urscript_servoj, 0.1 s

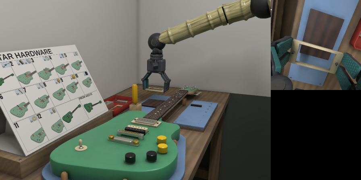R joints 125 56 28 72 -60 -68 96, 793 -674 69, 1 0 -100, 99 -11 0, 98. Torso joints 637. Base. Camera 469 568 379, 32 -92 -24, -94 -33 0
servoj([2.1838, 0.9750, 0.4946, 1.2604, -1.0507, -1.1842, 1.6795])
rq_move(33)
set_torso([0.637])
set_base([0.000, 0.000, 0.0000])

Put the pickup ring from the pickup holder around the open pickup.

servoj([2.2556, 0.9682, 0.4886, 1.3062, -1.0579, -1.2353, 1.7225])
rq_move(48)
set_torso([0.638])
set_base([0.000, 0.000, -0.0004])
